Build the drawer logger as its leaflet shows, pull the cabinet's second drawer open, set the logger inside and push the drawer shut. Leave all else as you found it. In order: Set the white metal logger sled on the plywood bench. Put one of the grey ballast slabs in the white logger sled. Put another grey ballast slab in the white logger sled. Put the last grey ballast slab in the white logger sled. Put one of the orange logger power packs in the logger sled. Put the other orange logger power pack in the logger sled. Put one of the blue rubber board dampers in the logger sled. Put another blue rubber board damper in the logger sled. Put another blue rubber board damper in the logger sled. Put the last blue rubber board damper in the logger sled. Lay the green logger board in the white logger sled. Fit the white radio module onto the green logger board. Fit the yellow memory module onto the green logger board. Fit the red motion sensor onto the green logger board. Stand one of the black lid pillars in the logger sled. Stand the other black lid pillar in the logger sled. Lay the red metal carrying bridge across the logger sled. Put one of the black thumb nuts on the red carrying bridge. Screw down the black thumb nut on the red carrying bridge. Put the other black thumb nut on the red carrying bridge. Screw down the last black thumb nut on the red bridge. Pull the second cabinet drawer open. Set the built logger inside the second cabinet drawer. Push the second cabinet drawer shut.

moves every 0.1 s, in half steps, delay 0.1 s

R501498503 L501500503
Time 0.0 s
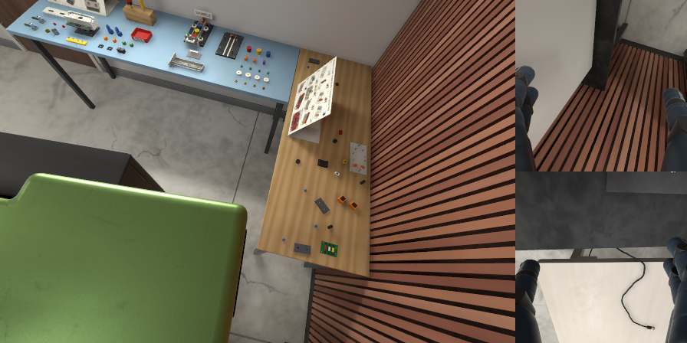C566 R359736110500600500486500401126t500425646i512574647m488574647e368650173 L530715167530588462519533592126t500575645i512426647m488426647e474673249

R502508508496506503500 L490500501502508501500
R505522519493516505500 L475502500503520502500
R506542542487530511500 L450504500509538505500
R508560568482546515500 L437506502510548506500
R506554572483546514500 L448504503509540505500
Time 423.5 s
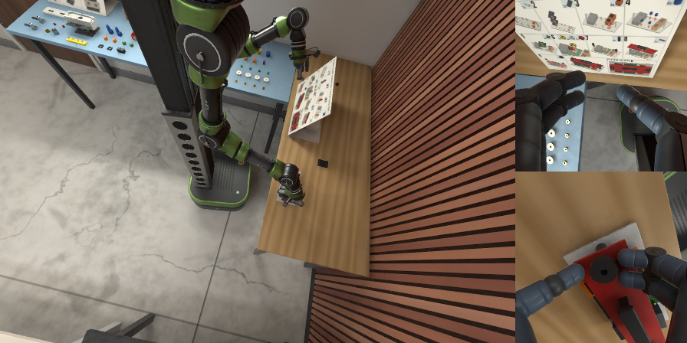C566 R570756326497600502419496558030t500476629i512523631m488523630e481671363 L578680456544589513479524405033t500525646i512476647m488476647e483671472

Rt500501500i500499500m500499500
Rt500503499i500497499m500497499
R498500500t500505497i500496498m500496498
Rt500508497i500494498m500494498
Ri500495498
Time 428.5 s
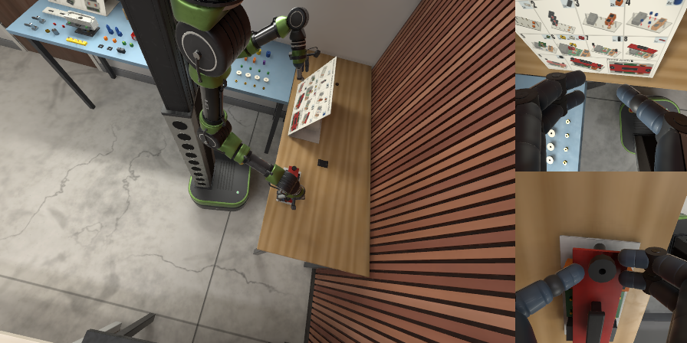C566 R569756326495600499400495492031t500476629i512524630m488523630e483672364 L577680456544589513479524405033t500525646i512476647m488476647e483671472

R500492502502352498500
R500492502502346498500
R498494502502344498500
R498496502502344500500
R496498502502346502500
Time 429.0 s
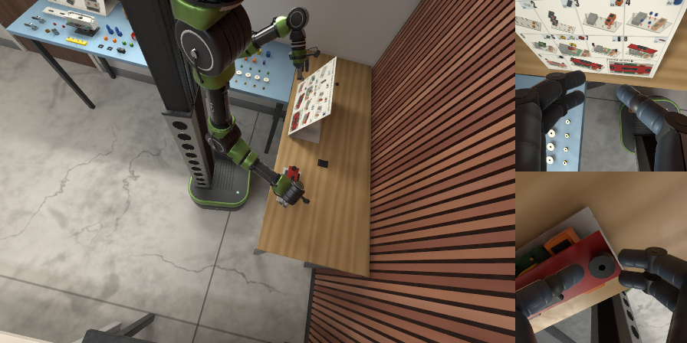C566 R569755326498600495446495416031t500476629i512524630m488523630e492672359 L578680456544589513479524405033t500525646i512476647m488476647e483671472

R494498500502346504500
R492498499502346504500
R494498498500344504500
R494498498500346504500
R494498498498346504500
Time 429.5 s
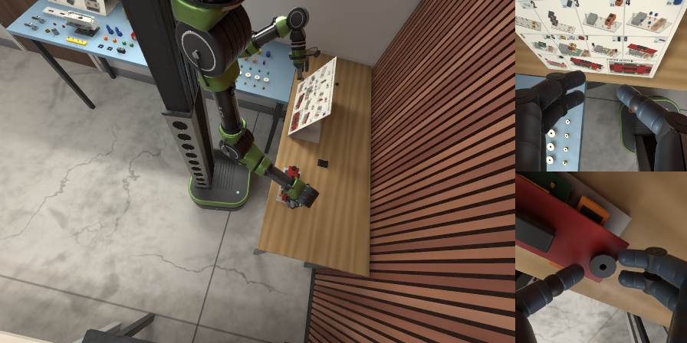C566 R569755326504600496557494418031t500476629i512524630m488523630e505670352 L578680456544589513479524405033t500525646i512476647m488476647e483671472

R496496498498346504500
R496498498498344504500
R498496498500344502500
R498498498500346502500
R498498498498346502500
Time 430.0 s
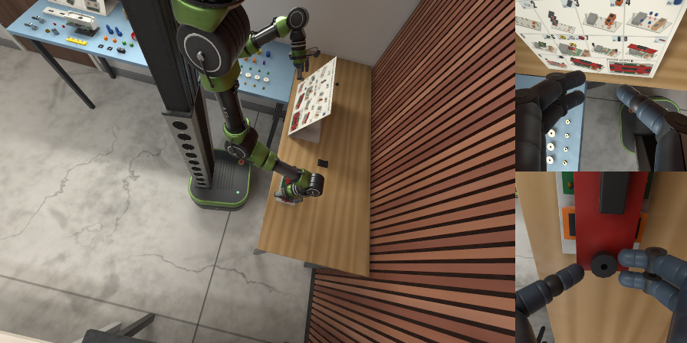C566 R569755326505600500600495501031t500476629i512524630m488523630e507670354 L577680456544589513479524405033t500525646i512476647m488476647e483671472

R498498498498346502500
R500498498498344502500
R500498498498344500500
R502498500498344500500
R500500502498346498500
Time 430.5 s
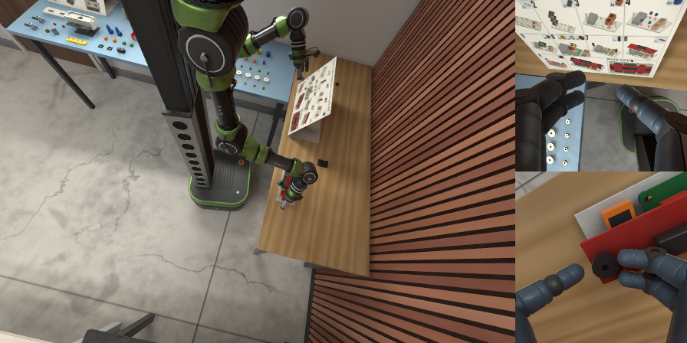C566 R569755325502600505547495588031t500476629i512523630m488523630e497672358 L577680456544589513479524405033t500525646i512476647m488476647e483671472

R502502502498346498500
R500506502498348498500
R500508502498360496500
R502508500498376496500
R502504498500414494500
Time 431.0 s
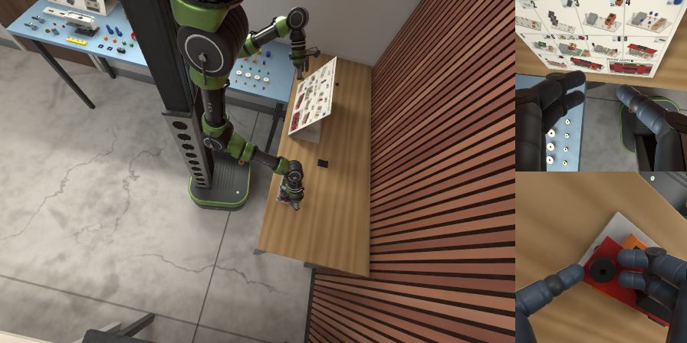C566 R569756326495600504439494579030t500476629i512523630m488523630e482672363 L577680456544589513479524405033t500525646i512476647m488476647e483671472

hold
hold
R500500500500494498500
hold
hold
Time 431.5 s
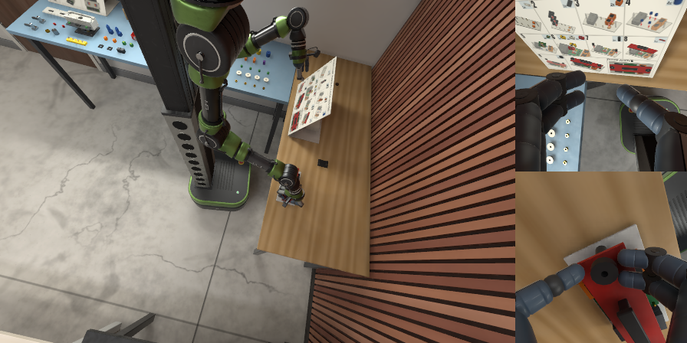C566 R570757325497600502419496558030t500476629i512523630m488523630e481671364 L577680456544589513479524405033t500525646i512476647m488476647e483671472

hold
R498500502
R498502504t500504500i500496500m500496500
Rt500512500i500488500m500488500
Rt500509500i500491500m500491500
Rt500501499i500499499m500499499
Rt500501498i500500498m500498498
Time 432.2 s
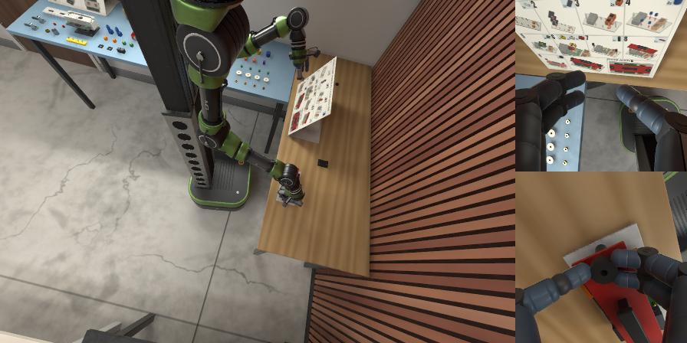C566 R570757326497600502418496558018t500483630i512517631m488518632e481671363 L577680456544589513479524405033t500525646i512476647m488476647e483671472

Rt500504496i500498497m500497497
R498500500500506500500t500503498i500499499m500497498
R496500502500534500500t500504499i500498500m500496499
R496498502500568500500
R496498500500604500500t500503499
